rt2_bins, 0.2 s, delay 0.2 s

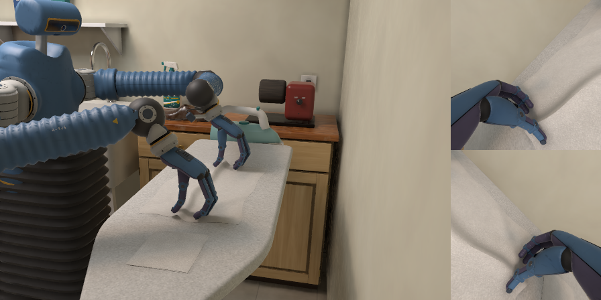R 746 -477 895, -2 0 -100, 100 -2 -2, 46, tips 15 6 144, 23 70 143, 6 65 142, -10 66 138. L 760 -131 895, -2 0 -100, -100 2 2, 48, tips 15 -4 143, 24 -68 142, 6 -65 142, -11 -66 137. Camera 1007 -1290 1294, -21 94 -29, 98 22 2

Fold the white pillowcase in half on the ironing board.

0 126 128 128 129 129 128 218 129 146 129 127 118 126 128 127 126 128 130 128 126 127 129 128 129 128 212 128 110 130 127 137 125 128 129 127 128 126 128
